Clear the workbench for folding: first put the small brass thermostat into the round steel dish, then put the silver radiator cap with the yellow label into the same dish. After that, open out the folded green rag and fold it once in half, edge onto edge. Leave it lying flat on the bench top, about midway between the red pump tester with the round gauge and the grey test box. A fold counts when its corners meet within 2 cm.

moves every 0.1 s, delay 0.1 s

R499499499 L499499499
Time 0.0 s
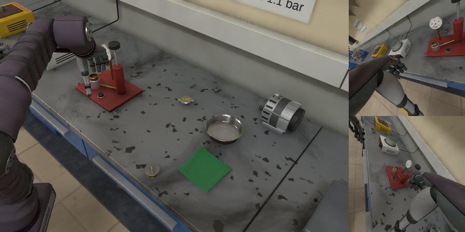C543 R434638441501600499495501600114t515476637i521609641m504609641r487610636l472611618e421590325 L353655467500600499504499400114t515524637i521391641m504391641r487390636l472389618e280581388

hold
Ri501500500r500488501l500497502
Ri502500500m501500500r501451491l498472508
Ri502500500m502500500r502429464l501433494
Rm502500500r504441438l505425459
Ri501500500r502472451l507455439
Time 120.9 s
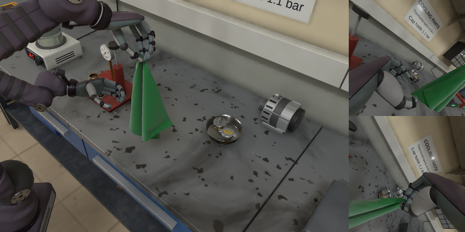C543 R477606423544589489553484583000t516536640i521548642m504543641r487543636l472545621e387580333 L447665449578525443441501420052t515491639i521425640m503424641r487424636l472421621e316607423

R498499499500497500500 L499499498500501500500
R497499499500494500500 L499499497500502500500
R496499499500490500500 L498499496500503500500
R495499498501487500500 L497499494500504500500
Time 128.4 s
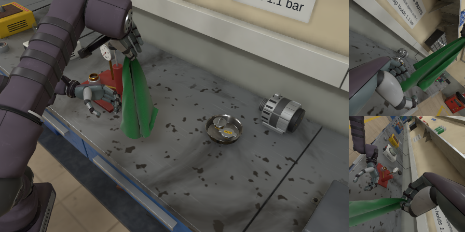C543 R469606425530589533452484586000t516537640i521548642m504543641r487543636l472545621e425598314 L441666438555521419417501444052t515491639i521425640m504425641r487424636l472421621e315616430

R499499498500491500500 L503498497t500499500i500501500r500501500l500502500
R499499498500489500500 L504499496t500498500i500502500m500501500
R499499499500488500500 L504499496
R499499498500487500500 L504499495500500499500t500498500i500502500
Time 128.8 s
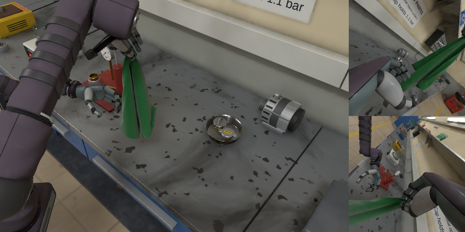C543 R469606425526589536443484580000t516537640i521548642m504543641r487543636l472545621e429600316 L442666437554520419417500444048t515489639i521426640m504426640r488425636l472423621e316616430

R500499498500486500500 L504498494t500502500i500499500r500501500l500501500
R501499498501486500500 L504498494499500499500t500498500i500502500m500501500
R501499498500486500500 L504497494t500502500i500499500m500499500r500501500
R501499499500486500500 L504498494t500497500i500502500m500501500r500501500
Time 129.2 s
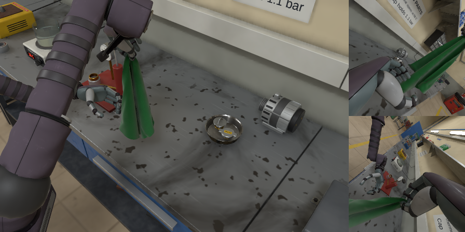C543 R470606425520589540431483570000t516537640i521548642m504543641r487543636l472545621e435602318 L444666436555519418417500444047t515489639i521428640m504427640r488426636l472424621e317617430

R500499499500486500500 L504498494t500499500r500501500l500501500
R501499498500486500500 L504499495499500499500t500498500m500501500
R500499498500487500500 L504499495m500501500r500501500
R500499498500488500500 L503499495t500498500i500502500
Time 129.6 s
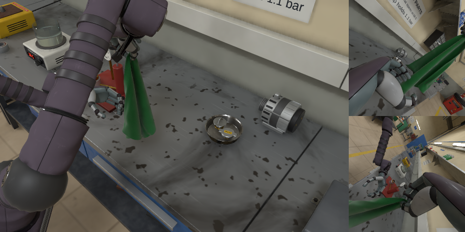C543 R470606425513589543421484559000t516537640i521548642m504543641r487543636l472545621e441603322 L446665434555518418417500444045t515488639i521429640m504427640r488427636l472424621e317617430

R499499499500490500500 L502498496t500500501i500499500
R499498499500491500500 L501499496t500501500i500499500
R499499499500493500500 L501499497
Ll500501500
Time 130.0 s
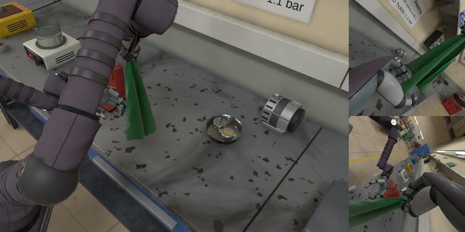C543 R470606425508589544415483550000t516537640i521548642m504543641r487543636l472545621e444604325 L447665433555517418417500444045t515488639i521428640m504428640r488427636l472424621e318617430

hold
hold
hold
hold
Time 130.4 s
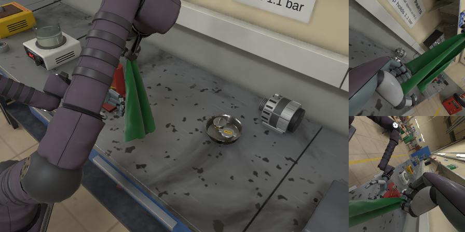C543 R470606425508589544414483548000t516537640i521548642m504543641r487543636l472545621e445605326 L447665433555517418417500444045t515488639i521428640m504428640r488427636l472425621e318617430

hold
hold
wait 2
L496499490t500498500i500501500r500503500l500503500
L494498481t500493500i500503500m500501500r500504500l500504500
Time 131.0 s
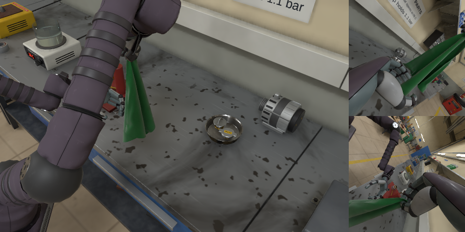C543 R470606425508589544414483548000t516537640i521548642m504543641r487543636l472545621e445605326 L447665433555517418417500444045t515488639i521428640m504428640r488428636l472425621e318617430

L495498473t500496500i500504500m500504500
L499498470t500499500i500501500m499500500
R499499498 L506500471500501500500t500496500i500502500m500502500
L513499474500503500500t500499500i500501500m500500501
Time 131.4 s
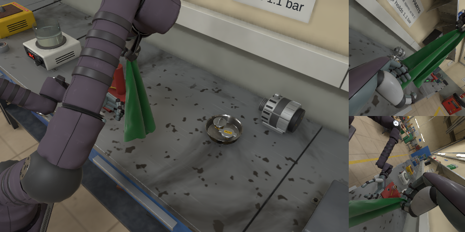C543 R470606425508589544414483548000t516537640i521548642m504543641r487543636l472545621e445605326 L446665425555517418417500444039t515484639i521431640m504430640r488431636l472429621e317614428

L521499487500507499500t500495500i500503500m500502500
L526498498500511499500t500502500i500501500m500502500
L526500506500512500500
L522501508500510501500i500499500
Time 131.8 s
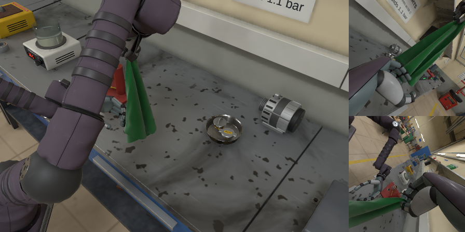C543 R470606424508589544414483548000t516537640i521548642m504543641r487543636l472545621e445605326 L453665421548517414413501451034t515482639i521434640m504432640r488431636l472429621e325619428

L513501506500507501500
hold
L501499500
hold
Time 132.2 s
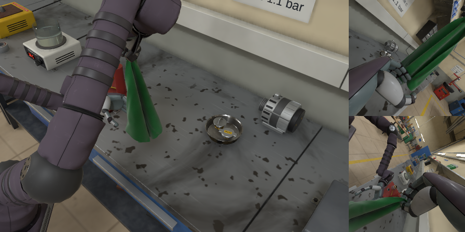C543 R470606425508589544414483548000t516537640i521548642m504543641r487543636l472545621e445605326 L457665423541517410409500459036t515484639i521433640m504432640r488431636l472429621e331623427

hold
hold
hold
hold
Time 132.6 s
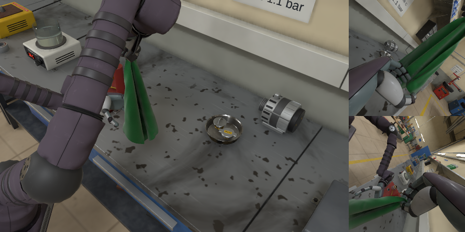C543 R470606425508589544414483548000t516537640i521548642m504543641r487543636l472545621e445605326 L457665423541517410409500459036t515484639i521433640m504432640r488431636l472429621e331623427

hold
hold
hold
hold
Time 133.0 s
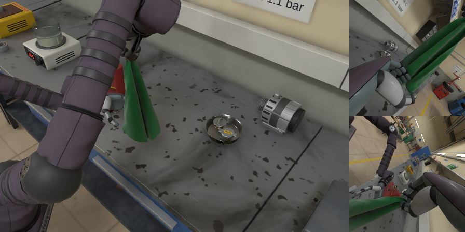C543 R470606425508589544414483548000t516537640i521548642m504543641r487543636l472545621e445605326 L457665423541517410409500459036t515484639i521433640m504432640r488431636l472429621e331623427

hold
hold
hold
hold
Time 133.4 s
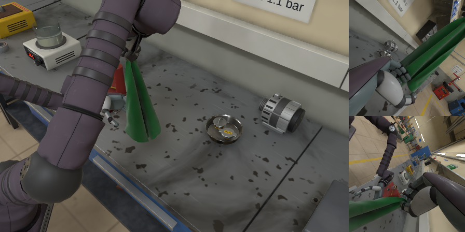C543 R470606425508589544414483548000t516537640i521548642m504543641r487543636l472545621e445605326 L457665423541517410409500459036t515484639i521433640m504432640r488431636l472429621e331623427

hold
hold
hold
hold
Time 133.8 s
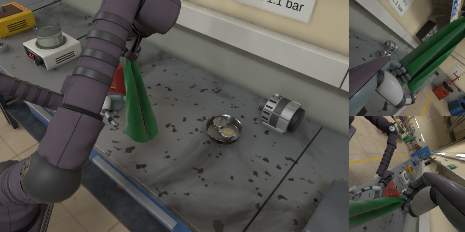C543 R470606425508589544414483548000t516537640i521548642m504543641r487543636l472545621e445605326 L457665423541517410409500459036t515484639i521433640m504432640r488431636l472429621e331623427

hold
hold
hold
hold
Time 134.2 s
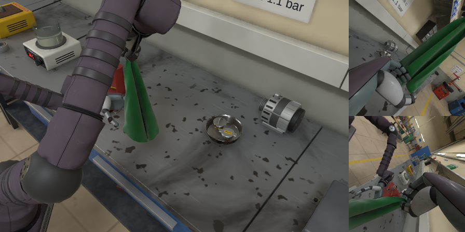C543 R470606425508589544414483548000t516537640i521548642m504543641r487543636l472545621e445605326 L457665423541517410409500459036t515484639i521433640m504432640r488431636l472429621e331623427

hold
hold
hold
hold
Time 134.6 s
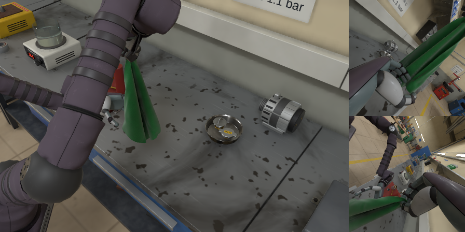C543 R470606425508589544414483548000t516537640i521548642m504543641r487543636l472545621e445605326 L457665423541517410409500459036t515484639i521433640m504432640r488431636l472429621e331623427

hold
hold
hold
hold
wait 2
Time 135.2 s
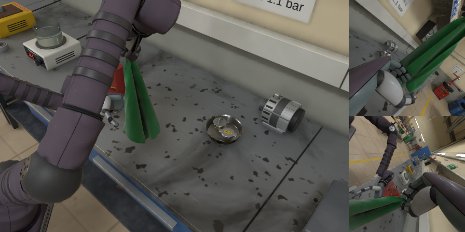C543 R470606425508589544414483548000t516537640i521548642m504543641r487543636l472545621e445605326 L457665423541517410409500459036t515484639i521433640m504432640r488431636l472429621e331623427

hold
hold
hold
hold
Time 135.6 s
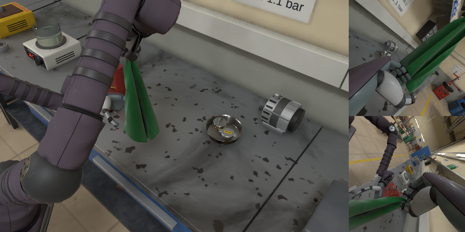C543 R470606425508589544414483548000t516537640i521548642m504543641r487543636l472545621e445605326 L457665423541517410409500459036t515484639i521433640m504432640r488431636l472429621e331623427

hold
hold
hold
L503500497
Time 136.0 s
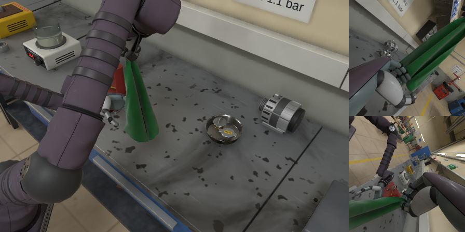C543 R470606425508589544414483548000t516537640i521548642m504543641r487543636l472545621e445605326 L457665423541517410409500459036t515484639i521433640m504432640r488431636l472429621e331623427

L506502495
L507503490
L504504488
L501502489
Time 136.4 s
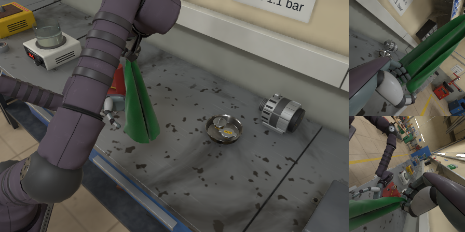C543 R470606425508589544414483548000t516537640i521548642m504543641r487543636l472545621e445605326 L459666421541517410409500459036t515484639i521433640m504432640r488431636l472429621e332624427

L500501493
hold
hold
L499499499
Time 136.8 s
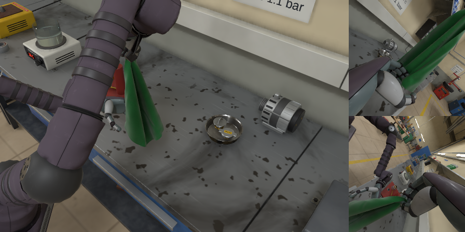C543 R470606425508589544414483548000t516537640i521548642m504543641r487543636l472545621e445605326 L459667419541517410409500459036t515484639i521433640m504432640r488431636l472429621e333624427

hold
hold
hold
L499498499
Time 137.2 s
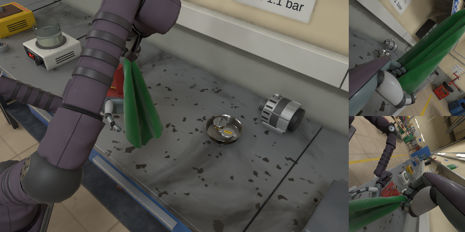C543 R470606425508589544414483548000t516537640i521548642m504543641r487543636l472545621e445605326 L459667419541517410409500459036t515484639i521433640m504432640r488431636l472429621e332624427

hold
hold
hold
hold
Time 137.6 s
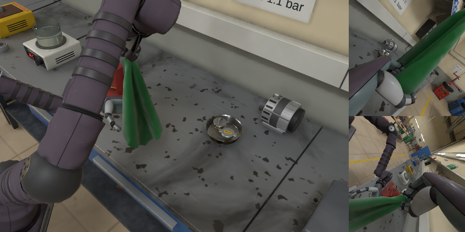C543 R470606425508589544414483548000t516537640i521548642m504543641r487543636l472545621e445605326 L459666419541517410409500459036t515484639i521433640m504432640r488431636l472429621e332624427

hold
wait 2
L498499499t500496500i500504500m500504500r500504500l500504500
L497499499i500502500m500501500r500506500l500506500
L496499499t500496500i500504500m500504500r500504500l500504500
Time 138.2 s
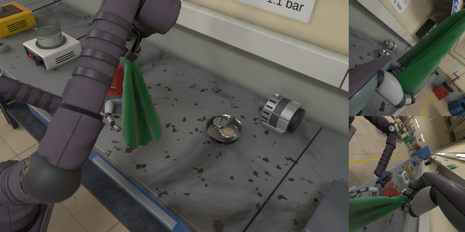C543 R470606425508589544414483548000t516537640i521548642m504543641r487543636l472545621e445605326 L459666419541517410409500459032t515482639i521435640m504434640r488434636l472431621e332623427

L495499499t500491500i500505500m500505500r500505500l500505500
Lt500496500m500510500r500504500l500505500
L496499499t500497500i500505500m500505500r500505500l500505500
Lt500497500i500505500m500504500r500505500l500504500
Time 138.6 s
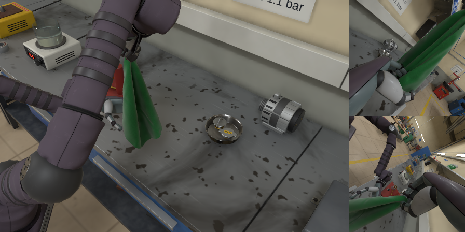C543 R470606425508589544414483548000t516537640i521548642m504543641r487543636l472545621e445605326 L458666419541517410409500459019t515475639i521440640m504442640r488440636l472438621e331623427

L498498500t500499500i499500500m499500500r500506500l500505500
Lt500495499i500501499m500502499r500505500l500505500
Lt500499500i500501500m500501500r500504500l500505500
L499499499t500496499i500504499
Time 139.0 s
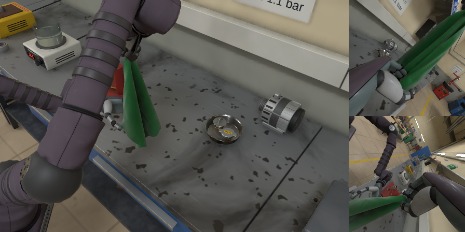C543 R470606425508589544414483548000t516537640i521548642m504543641r487543636l472545621e445605326 L458666419541517410409500458014t515472639i521442640m504444640r488446636l472444621e331623427

Lt500500501i500502501r500497500l500497500
Lt500498500i499500500m500501500r500501500l501500500
Lt500495499i500501499m500502499l500501500
Lt500501500i501500500m500500501r500498500l500498500
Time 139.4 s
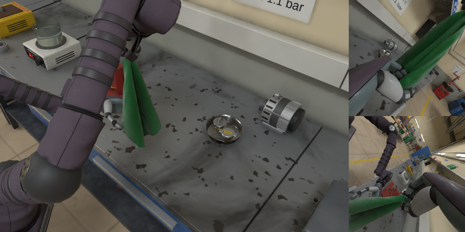C543 R470606425508589544414483548000t516537640i521548642m504543641r487543636l472545621e445605326 L458666419541517410409500459011t515470639i520445640m504445640r488447636l473444621e331623427

Li501500501m500499501
Lm500499500
hold
hold
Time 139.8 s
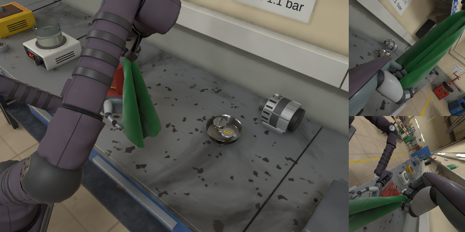C543 R470606425508589544414483548000t516537640i521548642m504543641r487543636l472545621e445605326 L458666419541517410409500459012t515471639i521445641m504445640r488444636l472442621e331623427

hold
hold
hold
hold
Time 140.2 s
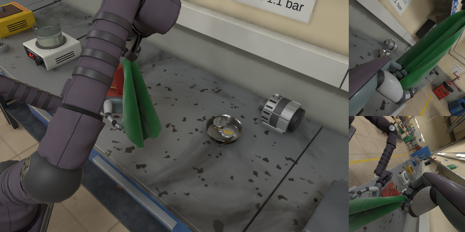C543 R470606425508589544414483548000t516537640i521548642m504543641r487543636l472545621e445605326 L458666419541517410409500459012t515471639i521445641m504445640r488444636l472442621e331623427

hold
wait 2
L496498502t500498500i500502499r500506500l500506500e497503503
L494498505t500494499i499504499m500501500
L492497507t500499500i500501500m500502500r500501500l500501500
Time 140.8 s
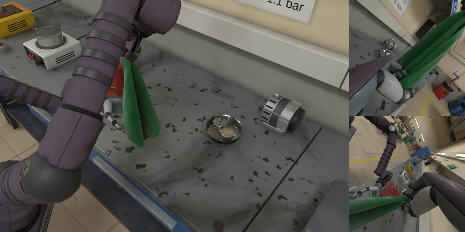C543 R470606425508589544414483548000t516537640i521548642m504543641r487543636l472545621e445605326 L457666420541517410409500458009t515469639i521447640m504445640r488448636l472446621e330623428

L492497507t500498500i500501500m500501500r500502500l500502500
L492496507t500495499i500503499m500502500r500502500
L493496506t501492498i499505498m500502499l500503500
L494497504t500495498i500503499r500502500l500502500
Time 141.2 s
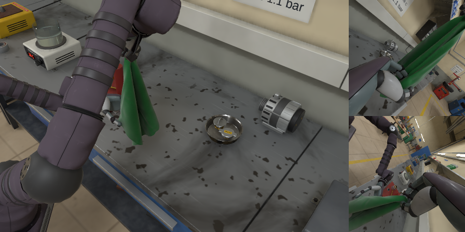C543 R470606425508589544414483548000t516537640i521548642m504543641r487543636l472545621e445605326 L455665423541517410409500458000t516464638i521450639m504447640r488451636l472448621e329623428

Lt500499500i500501500m500501500r500502500l500502500
L498499500t500501501i500500501m500500501
Lt500502501
Lr500501500l500501500
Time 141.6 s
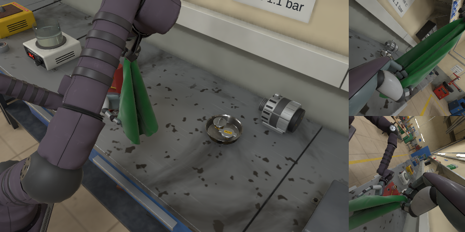C543 R470606425508589544414483548000t516537640i521548642m504543641r487543636l472545621e445605326 L455665423541517410409500458001t515465639i521450640m504448640r488452636l472450621e328623428

Lm500501500
Lr500501500l500501500
hold
Lt500501500
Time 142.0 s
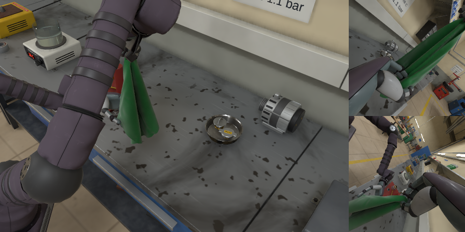C543 R470606425508589544414483548000t516537640i521548642m504543641r487543636l472545621e445605326 L455665423541517410409500459001t515465639i521450640m504449640r488453636l472451621e328623428

hold
hold
Lm500499500
hold
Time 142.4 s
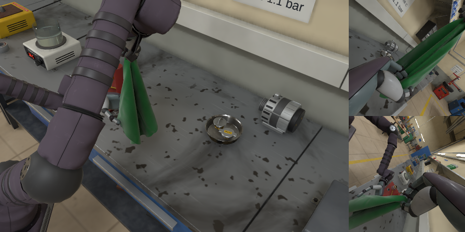C543 R470606425508589544414483548000t516537640i521548642m504543641r487543636l472545621e445605326 L455665423541517410409500459002t515466639i521450640m504448640r488454636l472451621e328623428

hold
hold
hold
hold
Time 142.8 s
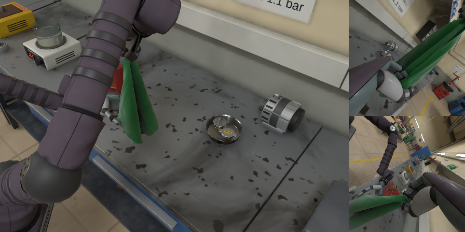C543 R470606425508589544414483548000t516537640i521548642m504543641r487543636l472545621e445605326 L455665423541517410409500459003t515466639i521450640m504448640r488454636l472451621e328623428

hold
hold
hold
hold
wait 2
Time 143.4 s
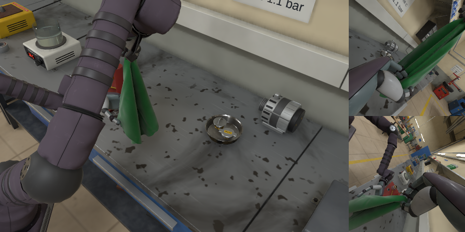C543 R470606425508589544414483548000t516537640i521548642m504543641r487543636l472545621e445605326 L455665423541517410409500459003t515466639i521450640m504448640r488454636l472451621e328623428

hold
hold
hold
hold
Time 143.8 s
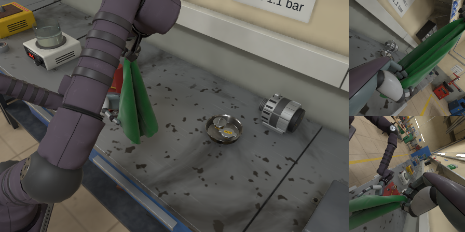C543 R470606425508589544414483548000t516537640i521548642m504543641r487543636l472545621e445605326 L455665423541517410409500459003t515466639i521450640m504448640r488454636l472451621e328623428

hold
hold
hold
hold
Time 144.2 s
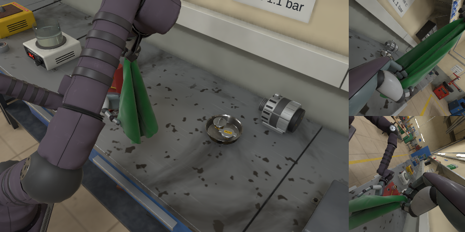C543 R470606425508589544414483548000t516537640i521548642m504543641r487543636l472545621e445605326 L455665423541517410409500459003t515466639i521450640m504448640r488454636l472451621e328623428

hold
L499499498
L500500497t500501500i500499500r500498500l500498500
L501500496t500503500i500497500m500498500r500494500l500494500
L502501495t500505500i500495500m500497500r500491500l500493500
L502500495l500493500
L501500495r500496500
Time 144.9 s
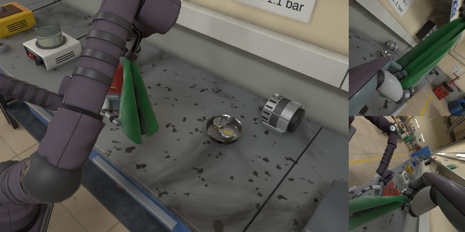C543 R470606425508589544414483548000t516537640i521548642m504543641r487543636l472545621e445605326 L455665422541517410409500459009t515470639i521446640m504445640r488446636l472445621e329623428

hold
Ll500499500
hold
hold
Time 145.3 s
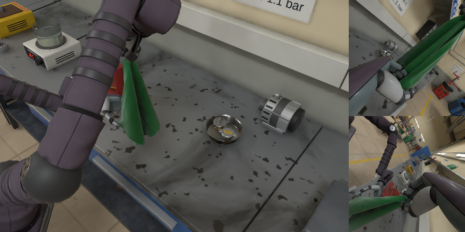C543 R470606425508589544414483548000t516537640i521548642m504543641r487543636l472545621e445605326 L456666421541517410409500459012t515471639i521445640m504445640r488444636l472442621e329623428

hold
hold
hold
hold
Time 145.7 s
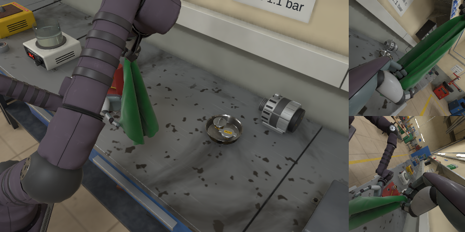C543 R470606425508589544414483548000t516537640i521548642m504543641r487543636l472545621e445605326 L456666421541517410409500459012t515471639i521445640m504445640r488444636l472441621e329623428

hold
hold
hold
hold
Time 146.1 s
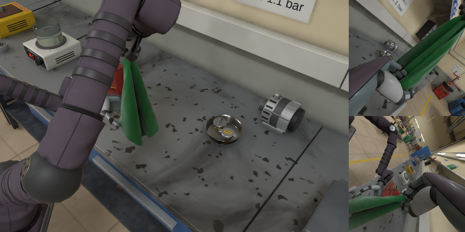C543 R470606425508589544414483548000t516537640i521548642m504543641r487543636l472545621e445605326 L456666422541517410409500459012t515471639i521445640m504445640r488444636l472441621e329623428

hold
hold
hold
hold
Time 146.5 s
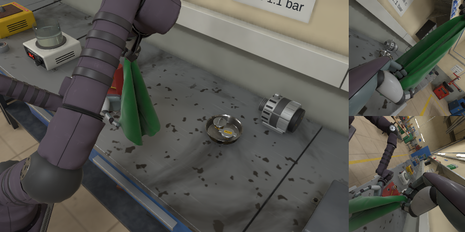C543 R470606425508589544414483548000t516537640i521548642m504543641r487543636l472545621e445605326 L456666422541517410409500459012t515471639i521445640m504445640r488444636l472441621e329623428

hold
hold
hold
hold
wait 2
